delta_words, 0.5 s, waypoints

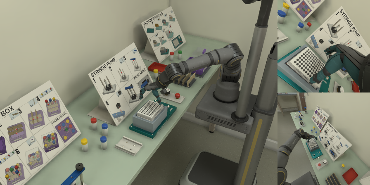R 50 834 1159, 1 100 1, -87 0 50, 81, tips 13 -13 102, 18 92 102, 3 92 104. Base. Camera 974, 0 56 83, 100 1 0

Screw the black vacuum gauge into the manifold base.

R right 30 up 3 away 103 tipnear 1 ccw 40 close 17t499513503i500483503m500484501 B500500500
